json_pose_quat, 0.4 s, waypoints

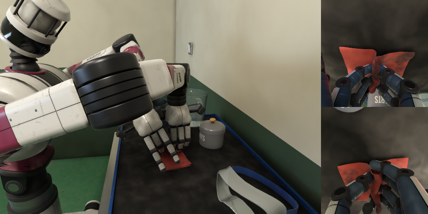R 558 -76 996, 1 -3 -100, 19 -98 3, 3, tips 0 -8 145, 23 1 144, 0 12 148, -23 3 147. L 503 -90 998, 37 6 -93, -19 98 -1, 1, tips 0 11 146, 23 -93 138, 0 -7 147, -23 -89 140. Camera 441 -644 1341, 11 93 -34, 99 -12 -1
{"right": {"position": [0.558, -0.076, 0.996], "rotation": [0.017, 0.995, 0.093, 0.001], "gripper": 0.003, "thumb": [0.000, -0.008, 0.145], "index": [0.023, 0.001, 0.144], "middle": [0.000, 0.012, 0.148], "ring": [-0.023, 0.003, 0.147]}, "left": {"position": [0.503, -0.090, 0.998], "rotation": [0.191, -0.094, 0.977, 0.014], "gripper": 0.001, "thumb": [0.000, 0.011, 0.146], "index": [0.023, -0.093, 0.138], "middle": [0.000, -0.007, 0.147], "ring": [-0.023, -0.089, 0.140]}}

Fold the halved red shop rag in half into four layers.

{"right": {"position": [0.564, -0.109, 1.038], "rotation": [0.044, 0.995, 0.094, 0.003], "gripper": 0.000, "thumb": [0.000, -0.001, 0.142], "index": [0.023, 0.001, 0.145], "middle": [0.000, 0.005, 0.145], "ring": [-0.023, 0.001, 0.145]}, "left": {"position": [0.508, -0.123, 1.038], "rotation": [0.194, -0.099, 0.976, -0.027], "gripper": 0.000, "thumb": [0.000, 0.004, 0.143], "index": [0.023, -0.096, 0.135], "middle": [0.000, 0.001, 0.144], "ring": [-0.023, -0.090, 0.139]}}
